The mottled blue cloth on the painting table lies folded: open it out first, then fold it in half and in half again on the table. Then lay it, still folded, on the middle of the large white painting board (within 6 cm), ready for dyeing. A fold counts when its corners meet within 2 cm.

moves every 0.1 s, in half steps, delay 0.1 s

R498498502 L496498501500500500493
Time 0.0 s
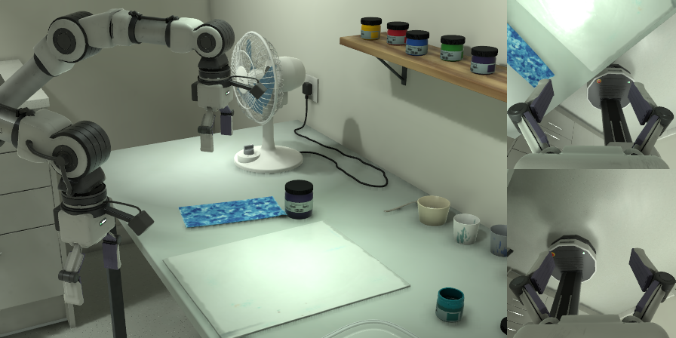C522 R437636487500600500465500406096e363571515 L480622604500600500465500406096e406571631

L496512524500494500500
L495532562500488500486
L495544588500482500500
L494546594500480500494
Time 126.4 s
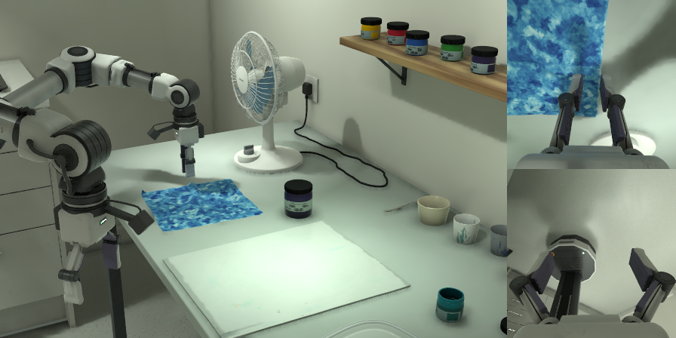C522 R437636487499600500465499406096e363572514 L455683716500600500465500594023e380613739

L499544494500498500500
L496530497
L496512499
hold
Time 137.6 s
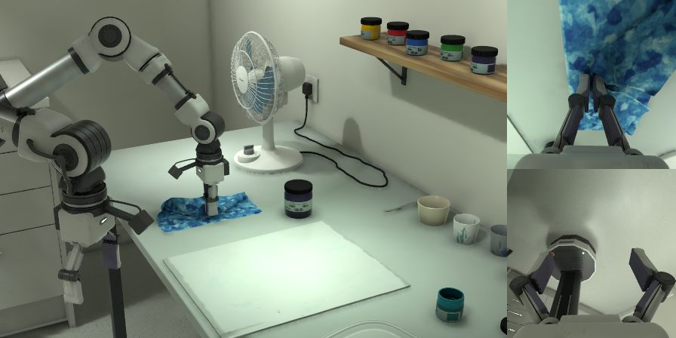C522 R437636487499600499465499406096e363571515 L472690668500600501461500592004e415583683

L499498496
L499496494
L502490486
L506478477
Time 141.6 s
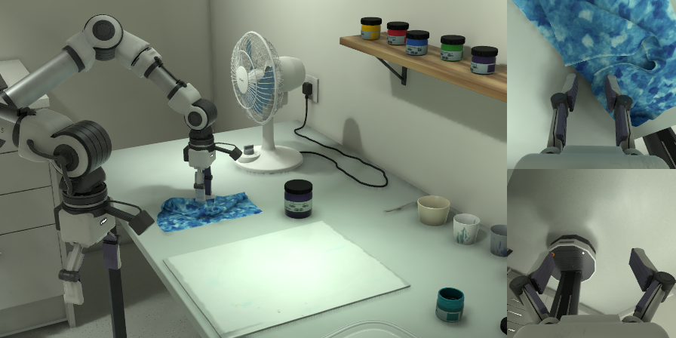C522 R437636487499600500465499406096e363571515 L466688688499600500470500405037e405587705

hold
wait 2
L498496498
hold
hold
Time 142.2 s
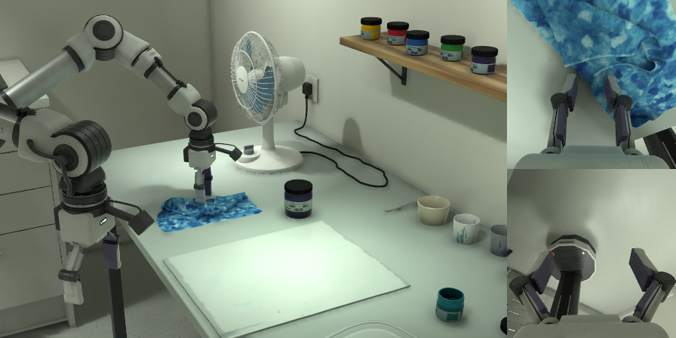C522 R437636487499600500465499406096e363571515 L466688688499600500470500405037e405587705

hold
L496500499500500498490
L496502499500500498480
hold
L498498500500500500489
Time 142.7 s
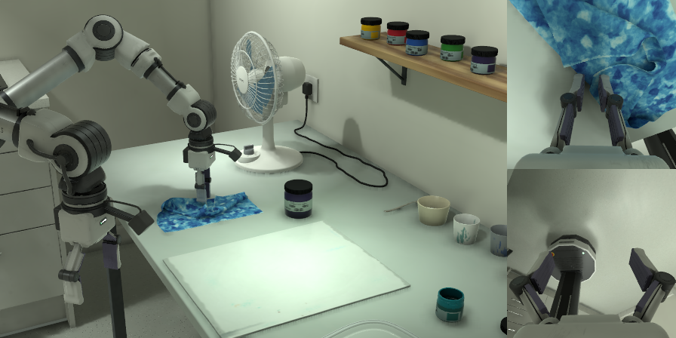C522 R437636487499600500465499406096e363571515 L466689688500600500470500405017e405587705

hold
L496496499500500500493
hold
L498498500
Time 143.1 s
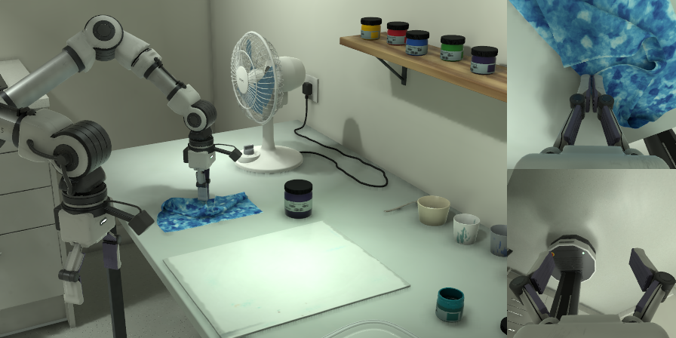C522 R437636487499600500465499406096e363571515 L466689688500600500470500405001e405587705

L500498498
hold
hold
hold
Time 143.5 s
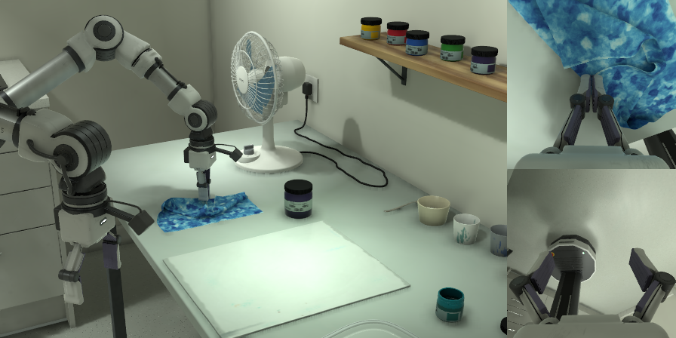C522 R437636487499600500465499406096e363571515 L467689688500600500470500405001e406587705

hold
L487478480500502500500
L475458457500504500500
L464454439500504500500
L457464432500504500500
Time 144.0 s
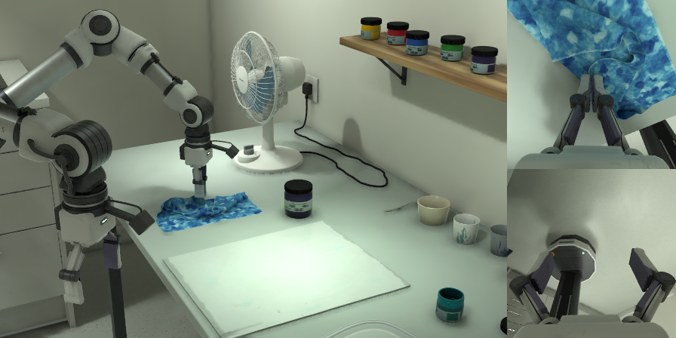C522 R437636487499600500465499406096e363571515 L464684682500600500468500405001e404583704

L454480425500506500500
L455496421498506500500
L453510419498506502500
L455520423498506502500
